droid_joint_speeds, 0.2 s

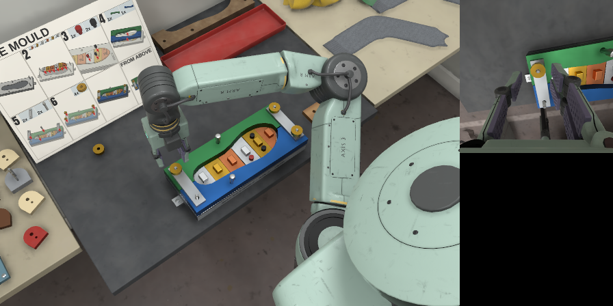R joints 48 112 -73 113 -63 96 80, 625 102 134, 1 0 -100, -18 -98 0, 44. Torso joints 580. Base. Camera 143 312 1038, 39 -31 -87, -60 -80 2

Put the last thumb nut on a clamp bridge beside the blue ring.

[-0.61, -0.17, -0.12, -0.72, -0.30, 0.26, -1.65, 0.60, 0.000, 0.000, 0.000, 0.00]
